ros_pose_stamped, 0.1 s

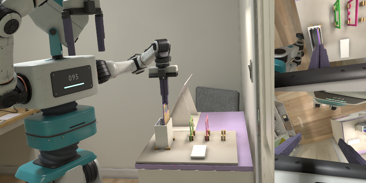R 300 -55 1348, 0 0 -100, 0 100 0, 128. L 282 420 1062, 0 0 -100, 92 39 0, 2. Base. Camera 1144 -856 1396, -62 77 -18, 79 61 -9
right_pose: {position: {x: 0.3004, y: -0.0547, z: 1.3482}, orientation: {x: 0.000, y: 1.000, z: 0.000, w: 0.000}}
right_gripper: {position: 0.1280}
left_pose: {position: {x: 0.2816, y: 0.4200, z: 1.0615}, orientation: {x: 0.554, y: 0.832, z: -0.002, w: 0.000}}
left_gripper: {position: 0.0018}
base: {forward: 0.0000, left: 0.0000, turn_left: 0.000}

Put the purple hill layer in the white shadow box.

right_pose: {position: {x: 0.3001, y: -0.0545, z: 1.3483}, orientation: {x: 0.000, y: 1.000, z: 0.000, w: 0.000}}
left_pose: {position: {x: 0.2801, y: 0.4199, z: 1.0565}, orientation: {x: 0.554, y: 0.832, z: -0.002, w: 0.001}}
left_gripper: {position: 0.0000}
base: {forward: 0.0000, left: 0.0001, turn_left: 0.000}
